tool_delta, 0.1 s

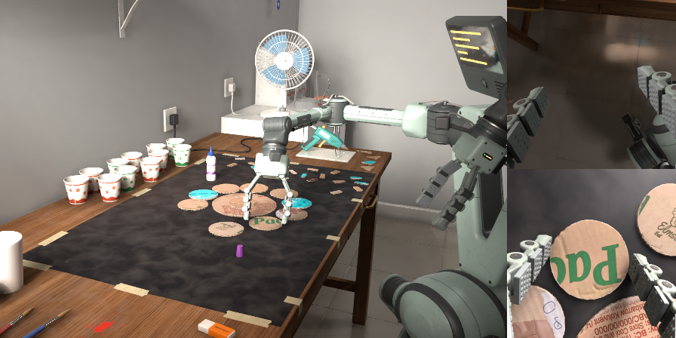R 42 490 1213, -11 87 -48, -97 0 22, 84. L 335 338 881, -49 87 2, 4 0 100, 95. Camera 508, 1 29 96, 100 -2 0

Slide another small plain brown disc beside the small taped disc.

R500500501500500500511 L500500500
